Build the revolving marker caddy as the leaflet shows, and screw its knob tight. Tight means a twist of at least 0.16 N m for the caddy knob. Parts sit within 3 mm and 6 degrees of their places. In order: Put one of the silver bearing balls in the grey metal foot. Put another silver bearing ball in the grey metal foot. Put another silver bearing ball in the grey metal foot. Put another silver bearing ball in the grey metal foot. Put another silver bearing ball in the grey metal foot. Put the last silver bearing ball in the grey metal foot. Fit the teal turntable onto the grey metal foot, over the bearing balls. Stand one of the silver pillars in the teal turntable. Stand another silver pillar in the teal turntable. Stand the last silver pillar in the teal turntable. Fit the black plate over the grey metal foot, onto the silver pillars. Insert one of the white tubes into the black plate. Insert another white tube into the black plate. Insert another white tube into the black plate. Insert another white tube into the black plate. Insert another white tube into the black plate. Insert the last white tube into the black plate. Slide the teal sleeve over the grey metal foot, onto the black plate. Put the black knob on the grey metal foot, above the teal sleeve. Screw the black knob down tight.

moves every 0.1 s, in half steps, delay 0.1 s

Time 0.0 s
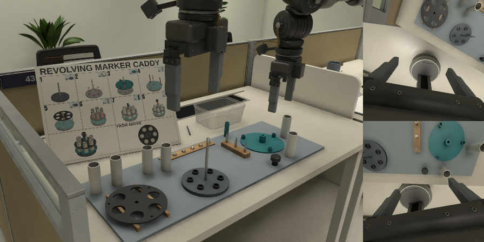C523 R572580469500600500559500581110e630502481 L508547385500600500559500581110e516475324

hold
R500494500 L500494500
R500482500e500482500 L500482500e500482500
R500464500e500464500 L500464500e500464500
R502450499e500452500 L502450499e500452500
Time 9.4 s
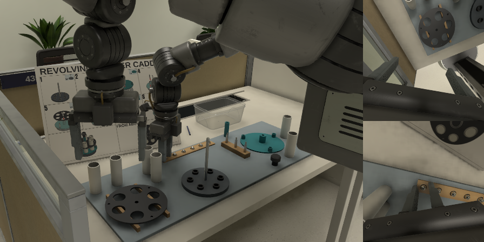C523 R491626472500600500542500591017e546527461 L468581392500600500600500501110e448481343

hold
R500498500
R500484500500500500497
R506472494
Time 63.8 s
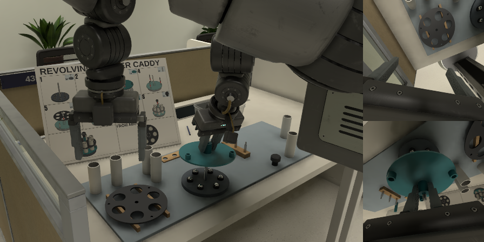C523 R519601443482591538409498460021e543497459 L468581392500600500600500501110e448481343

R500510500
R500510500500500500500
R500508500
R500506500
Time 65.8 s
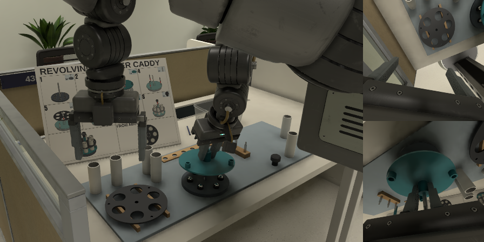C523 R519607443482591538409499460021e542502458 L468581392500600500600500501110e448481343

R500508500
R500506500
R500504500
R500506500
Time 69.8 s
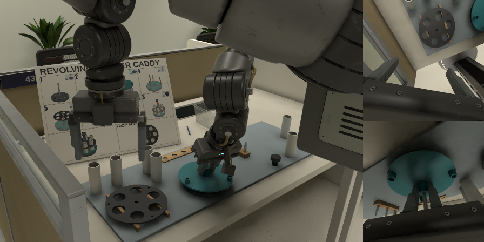C523 R519619443481588543409500460021e542516456 L468581392500600500600500501110e448481343

hold
hold
R498500501
R498496501
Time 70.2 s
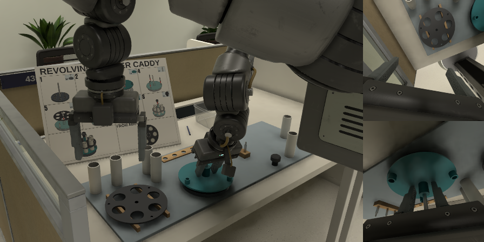C523 R519619443481588543408500460036e542516456 L468581392500600500600500501110e448481343

R500482500
R502464499
R500436500
R500410500e500412500
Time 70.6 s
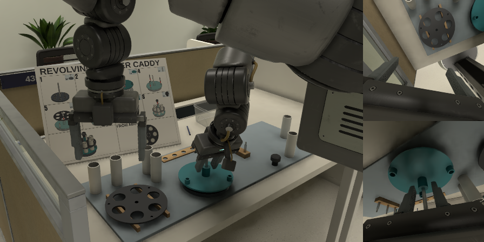C523 R519612443481588543409500460036e542511457 L468581392500600500600500501110e448481343

R501394502e503382493
R502392503497500499503e512382497
R507396522493504497500e530378521
R515414545488508496497e550396551
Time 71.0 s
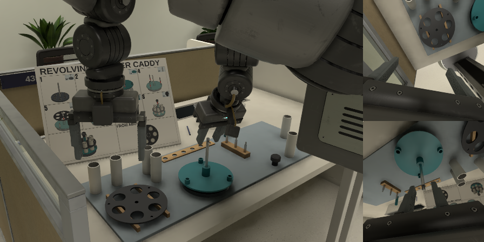C523 R520593443481589542409499460037e543493456 L468581392500600500600500501110e448481343

R522442574482512495500
R531472590476516492492
R542492597471518493500
R553500595471518493500
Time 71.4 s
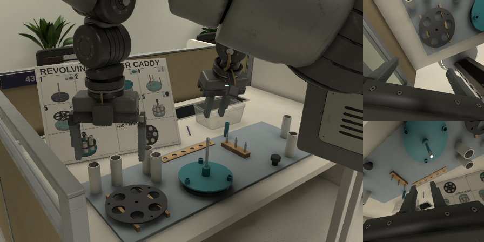C523 R524582458488594531405498469031e555478472 L468581392500600500600500501110e448481343

R571502583471518493500
R584502569471520493496e615508592
R591510555473518492500e614512578
R590524549474516493500e605526565
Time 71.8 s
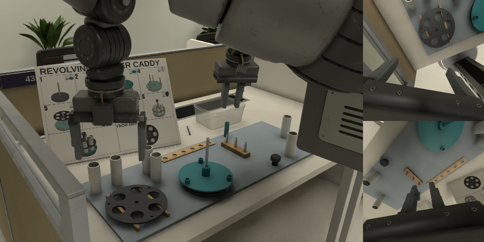C523 R539583474496599512402498482027e578479495 L468581392500600500600500501110e448481343

R574554535480512494500
R549582523486510497500e548576540
R524600511e518598527
R508600504499502498503
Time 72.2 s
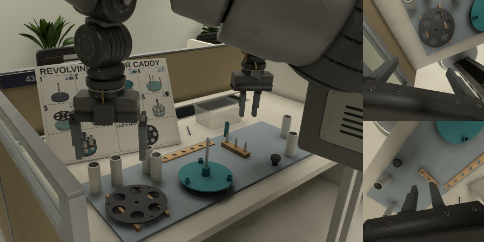C523 R553595481499600499400499490027e595489507 L469581392500600500600500501110e448481343

R500578500
R499552498
R502524499501500502496
R502508499
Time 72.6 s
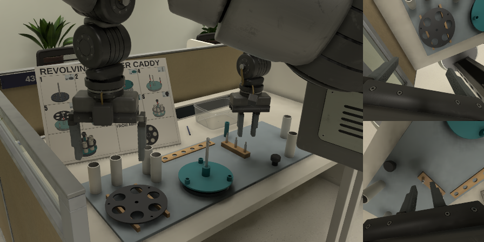C523 R553610481500600499400500490030e594503508 L468581392500600500600500501110e448481343

hold
R498498501500500500506
hold
hold
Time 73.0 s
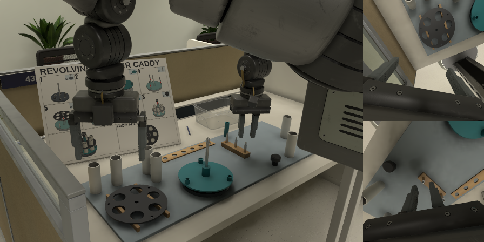C523 R553610481500600499400500490026e594504508 L468581392500600500600500501110e448481343

R502500499
hold
hold
R501514497
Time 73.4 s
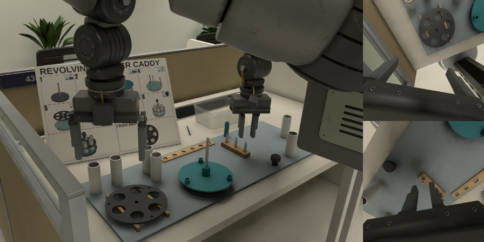C523 R553610481500600499400500490026e594504508 L468581392500600500600500501110e448481343

R501528497
R501538497e500538500
R501540497e506548501
R502538499
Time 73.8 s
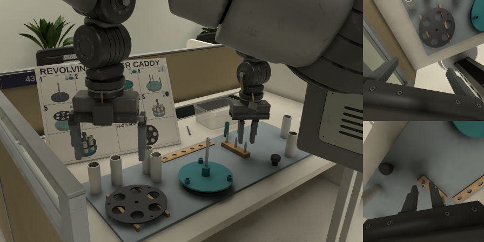C523 R553617481500600499400500490026e594511508 L468581392500600500600500501110e448481343

R502530499
R502518499
hold
hold
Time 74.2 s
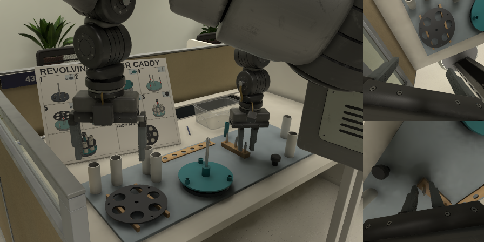C523 R553621480500600499400500490026e594515508 L468581392500600500600500501110e448481343

R500500500500500500474
hold
hold
hold
hold
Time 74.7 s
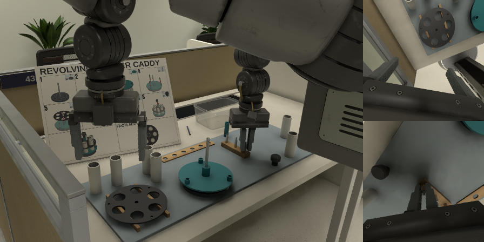C523 R553621481500600499400500490007e594515508 L468581392500600500600500501110e448481343

hold
R501496502
R500484500
R496468498
R482450488
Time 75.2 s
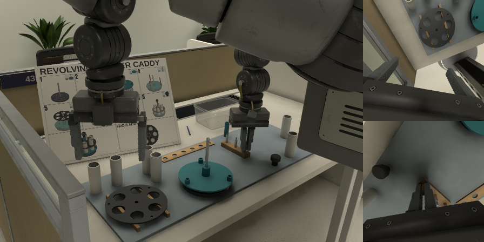C523 R553620481500600499400500490006e594514508 L468581392500600500600500501110e448481343

R462442475
R435454459
R417478447
R408494441
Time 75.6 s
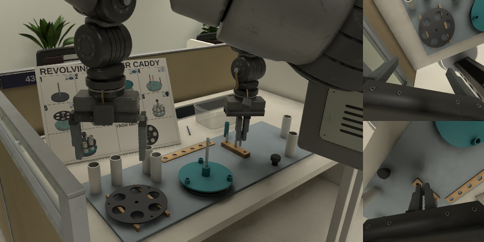C523 R546610476500600499400500490006e588508506 L469581392500600500600500501110e448481343

R407500439e407502442
R411500441501500502500
R417498447
R436498458
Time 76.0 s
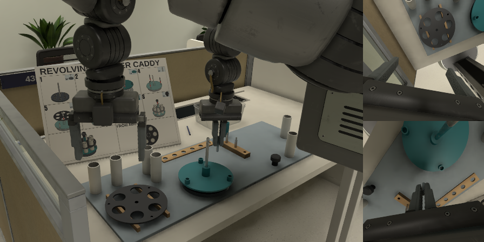C523 R527610464500600499400500490006e570509494 L468581392500600500600500501110e448481343

R456500474
R480500487
hold
hold
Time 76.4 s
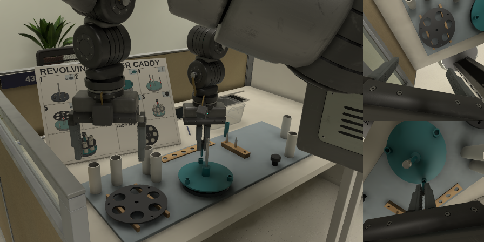C523 R517609457500600500400500490006e562510487 L468581392500600500600500501110e448481343

hold
hold
R500504500
R499508503
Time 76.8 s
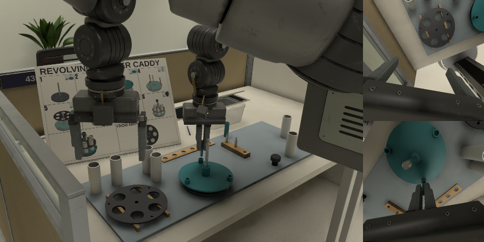C523 R517609457500600500400500490006e562510487 L468581392500600500600500501110e448481343

R501512502
R500512500
R500512500
R500510500
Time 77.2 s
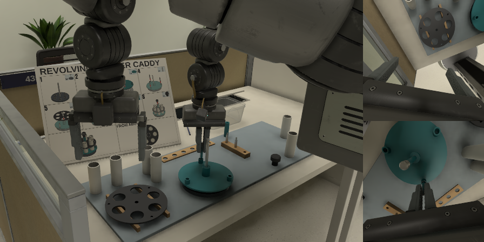C523 R517612458500600500400500490006e561511487 L468581392500600500600500501110e448481343

R500510500
R500510500
R500510500
R502508499
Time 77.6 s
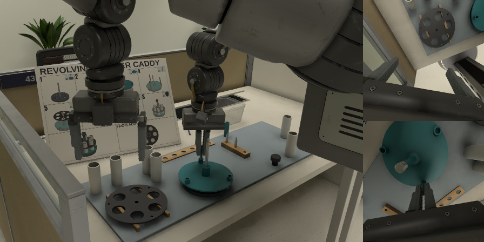C523 R517614458500600500400500490006e561513486 L468581392500600500600500501110e448481343

hold
hold
R500500500
hold
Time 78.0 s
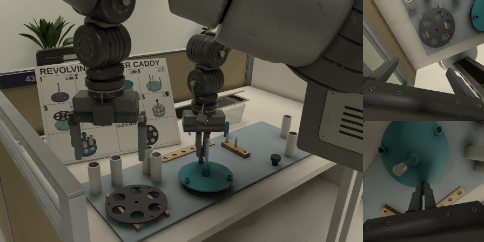C523 R517615458500600500400500490006e561514486 L468581392500600500600500501110e448481343

R500500500500500500514
R500500500500500500511
hold
hold
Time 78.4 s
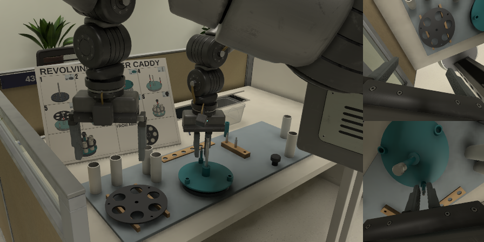C523 R517615458500600500400500490020e561514486 L468581392500600500600500501110e448481343

hold
hold
R500496500
R500484500
R500466500
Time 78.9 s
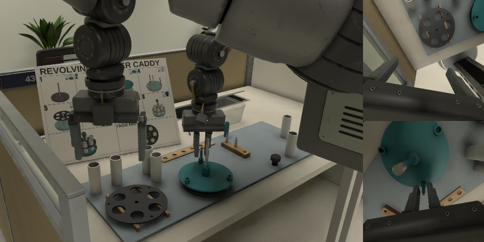C523 R517614458500600500400500490017e561513486 L468581392500600500600500501110e448481343

R501436502
R507412507500500500505
R523408523500504500500e532428527
R542424542499508498504e549436537
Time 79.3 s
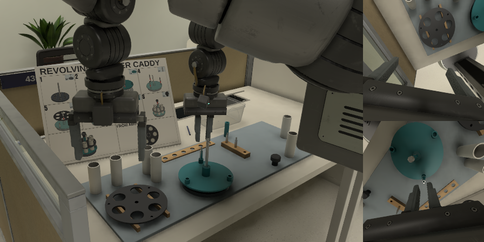C523 R518601459499600500400499491020e563506488 L468581392500600500600500501110e448481343

R558450562499510498500
R571476575499512498500
R577496581500512500500
R574502580502512499504
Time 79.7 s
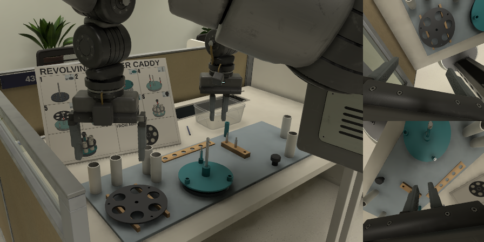C523 R530592472500600499400500498021e576496498 L468581392500600500600500501110e448481343

R572518577502512499500
R567536569500512500500e570518533
R549564549500508500500
R528580532
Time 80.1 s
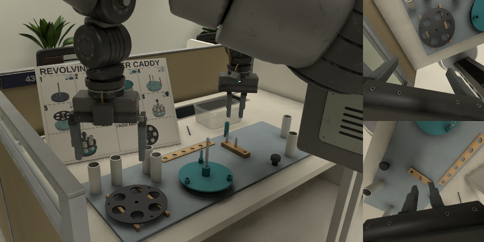C523 R544597486500600500400500506025e592498507 L468581392500600500600500501110e448481343

R510574512 L500500500
R502550503500502500500
R499524498
hold
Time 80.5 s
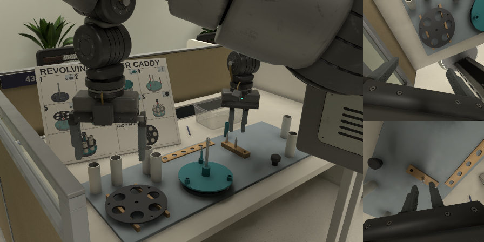C523 R547610489500600499400500508025e595508509 L468581392500600500600500501110e449481343

hold
hold
R502514499
R501528497
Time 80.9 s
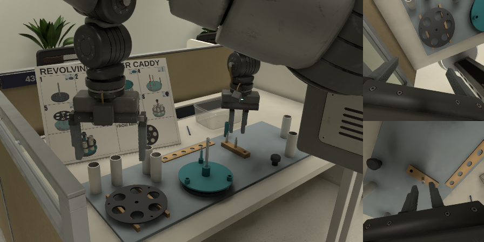C523 R547610489500600500400500508025e594508508 L469581392500600500600500501110e448481343

R502538496
R501540497
R502538499
R500530500
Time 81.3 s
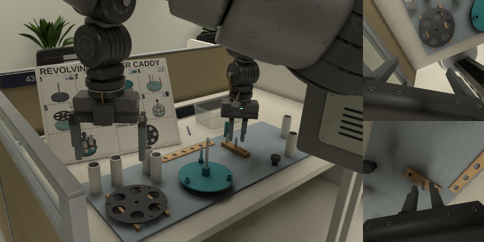C523 R547618489500600500400500508025e594514508 L468581392500600500600500501110e448481343

R500516500
hold
hold
R500500500500498500474
R500500500
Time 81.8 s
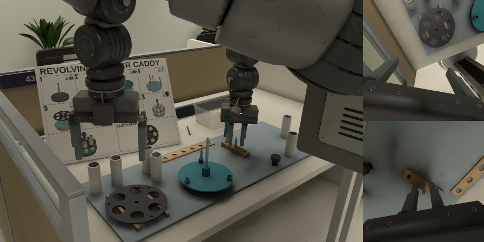C523 R547621489500600500400500508025e593516508 L468581392500600500600500501110e448481343

hold
hold
hold
hold
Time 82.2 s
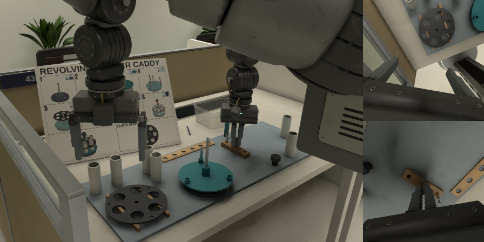C523 R547621489500600500400500507006e593516507 L468581392500600500600500501110e448481343

R500496500
R500482500
R498464497
R485442477e483458497
R469430456e463450488
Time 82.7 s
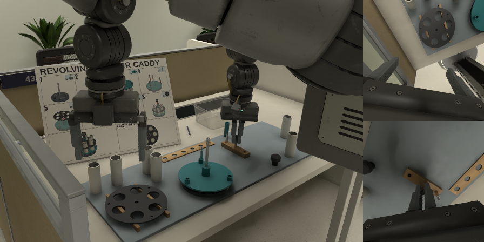C523 R547618489500600500400500507006e594514508 L468581392500600500600500501110e448481343

R447430444
R427440443
R407464453
R395480464
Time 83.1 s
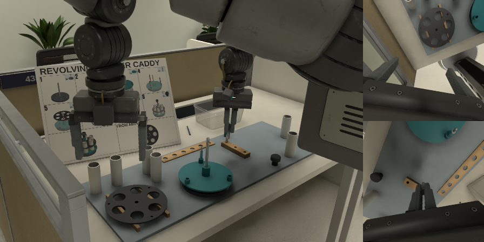C523 R537604478500600500400500507006e584505503 L469581392500600500600500501110e448481343

R397494460
R404498446
R431500421e428500437
R457500399e440504441
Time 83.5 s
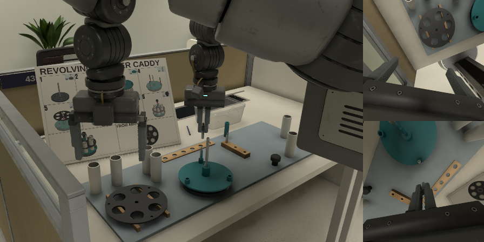C523 R514602468500600499400500507006e562506488 L468581392500600500600500501110e448481343

R484500388e453504450
R497504387e456514452
R495518391e454520444
R486532399e454530437
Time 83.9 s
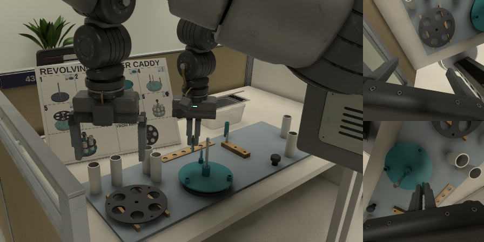C523 R511602448500600500400500507006e555507480 L468581392500600500600500501110e448481343

R483536427e462534446
R483526456
R491516482
hold
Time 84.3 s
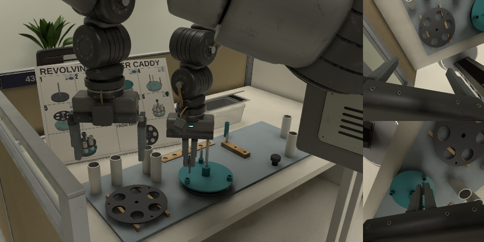C523 R508608432500600500400500507006e548513469 L468581392500600500600500501110e448481343

R501500502
hold
hold
R501504502
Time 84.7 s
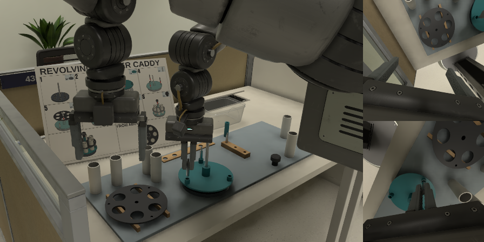C523 R507609431500600500400500507006e548513468 L469581392500600500600500501110e448481343

R502508503
R502512503
R501512502
R500510500
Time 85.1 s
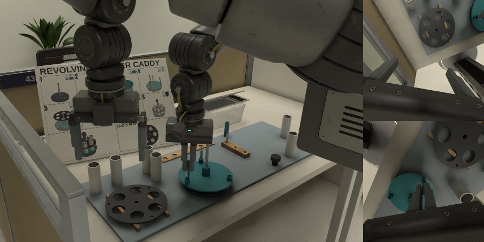C523 R508611432500600500400500507006e548515468 L468581392500600500600500501110e448481343

R499510498
R500512500
R501514502
R501510502
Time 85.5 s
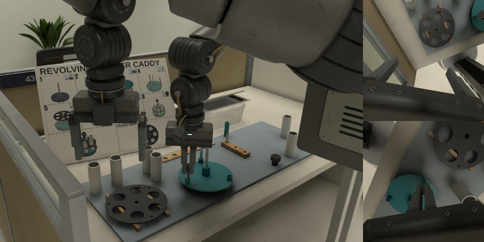C523 R507613432500600500400500507006e548516468 L468581392500600500600500501110e448481343

R501508502
hold
hold
hold
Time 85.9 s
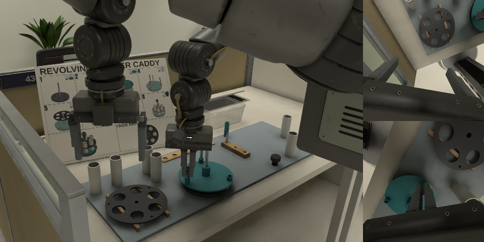C523 R507615432500600499400500507006e548517468 L468581392500600500600500501110e448481343

R500500500502500499514
R500500500502500499511
hold
hold
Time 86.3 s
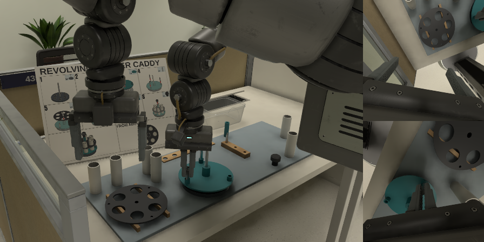C523 R507615432500600500400500507013e547517467 L468581392500600500600500501110e448481343

hold
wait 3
R500492500
R500478500
R501452502
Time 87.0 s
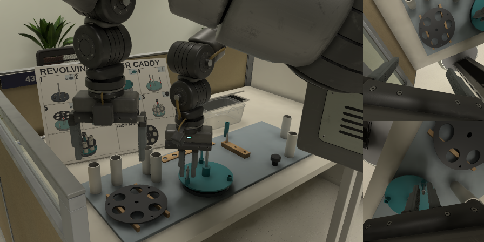C523 R507614432500600500400500507017e547517467 L468581392500600500600500501110e448481343

R502424503500502500500
R505410518500506500504e512432526
R509414542500512500500e522418533
R512436569499518498500e534430545
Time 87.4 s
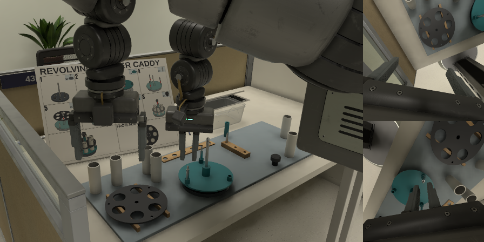C523 R508601433500600500400500509017e549507470 L468581392500600500600500501110e448481343

R516462590499524498500e542460554
R522488603499528498500e548490559
R524494609500530500500e556492564
R532502606500530500500
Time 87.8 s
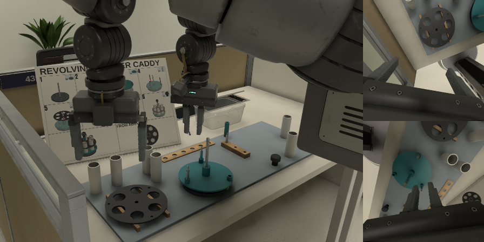C523 R511592450500600500403500524021e557498481 L468581392500600500600500501110e448480343

R539500599500528500500
R548498595500528500505
R556500592502530499500
R565502589502530499503
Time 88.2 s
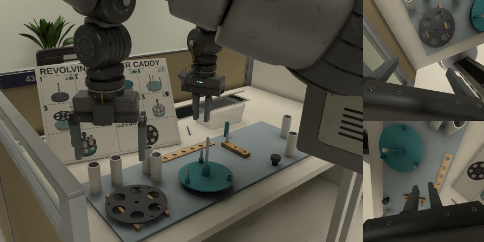C523 R518592471500600500410500544021e569498493 L468581392500600500600500501110e449481343

R571502583500530500500
R572510577500528500500e578502547
R571526571500526500500e570510538
R557550558500522500500
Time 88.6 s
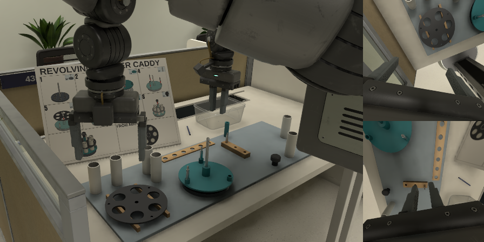C523 R534593490500600500423500563024e589499506 L469581392500600500600500501110e448480343

R536576536500514500500
R518576520
R506562506502502499504
R500534500
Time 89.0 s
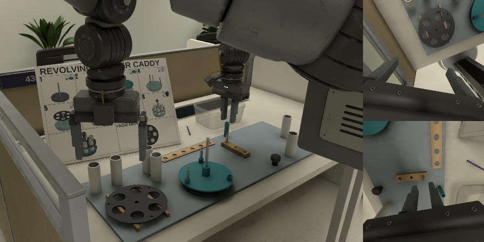C523 R540606497500600499428501570024e592507508 L469581392500600500600500501110e448481343

hold
R500502500501500502497
hold
hold
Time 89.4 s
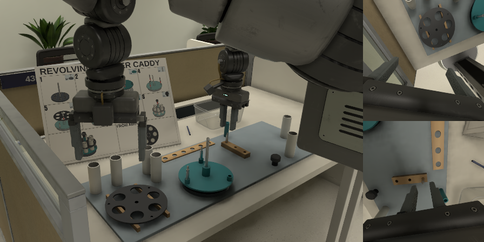C523 R540610497500600500429500570028e592510507 L468581392500600500600500501110e448481343

hold
hold
R501512497
R501526497
